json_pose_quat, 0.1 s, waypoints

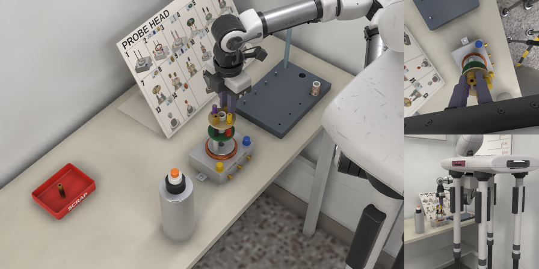R 603 20 187, -1 0 -100, -100 8 1, 17. Base. Camera -97 766 1258, 48 -45 -76, -70 -72 -1
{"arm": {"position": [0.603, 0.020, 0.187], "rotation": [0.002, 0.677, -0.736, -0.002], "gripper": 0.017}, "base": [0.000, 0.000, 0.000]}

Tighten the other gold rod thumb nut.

{"arm": {"rotation": [0.002, 0.658, -0.753, -0.002], "gripper": 0.023}, "base": [0.001, 0.000, 0.000]}
